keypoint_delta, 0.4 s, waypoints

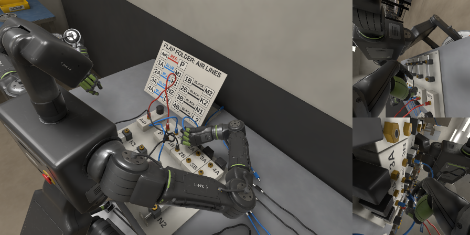R 77 735 624, -58 46 67, -75 0 -66, 3, tips 18 34 106, 18 58 108, 6 45 63, -11 43 56, -22 42 51. L -300 615 753, 61 79 -8, 13 0 99, 13, tips 15 -27 124, 15 -67 125, 6 -44 74, -10 -41 66, -21 -39 60. Base. Camera 826, 4 71 70, 100 -6 0

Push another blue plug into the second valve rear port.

R500500500497500497503500503t502507497i501493497m500500500r500500500l500500500 L500500500499500496501500505t500500500i500500500m500500500r500500499l500500500 B500500500
